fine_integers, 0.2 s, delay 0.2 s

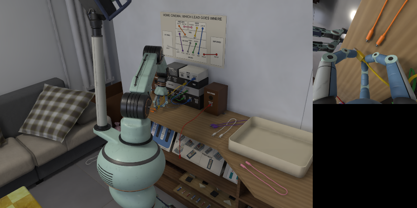R 452 329 52, -24 -1 -97, 97 4 -24, 16, tips 0 -30 141, 8 5 136, -7 4 136. Base. Camera -715 -866 923, 61 65 -45, 70 -71 -7
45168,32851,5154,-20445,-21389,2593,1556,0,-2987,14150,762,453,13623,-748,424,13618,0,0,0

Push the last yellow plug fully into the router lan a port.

45167,32851,5254,-20445,-21390,2590,27,0,-465,13450,-84,-86,13011,108,-113,13005,-5,2,0
